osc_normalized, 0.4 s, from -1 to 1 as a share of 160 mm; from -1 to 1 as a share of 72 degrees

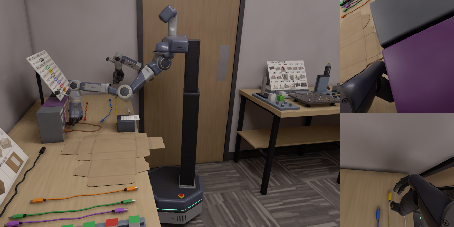R 540 -354 144, 27 29 -92, -17 -92 -34, 28, tips 15 25 124, 24 69 125, 6 68 125, -10 40 66, -21 39 59. L 625 376 55, 31 -32 -90, 37 -83 42, 13, tips 12 -24 125, 24 -51 126, 7 -54 127, -11 -43 56, -22 -42 51. Base. Camera -48 1788 667, 4 -94 -35, -100 -5 2

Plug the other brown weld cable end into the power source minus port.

[0.000, 0.000, 0.000, 0.000, 0.000, 0.000, 0.40, 0.000, 0.000, 0.000, 0.000, 0.000, 0.000, 0.000, 0.000, 0.000, 0.000, 0.000, 0.000, 0.000, 0.000, 0.000, -0.022, -0.005, 0.001, 0.000, 0.000, 0.000, 1.00, -0.014, 0.056, 0.038, 0.008, -0.025, 0.018, 0.004, -0.029, 0.022, 0.000, 0.000, 0.000, 0.000, 0.000, 0.000, 0.000, 0.000, 0.000]
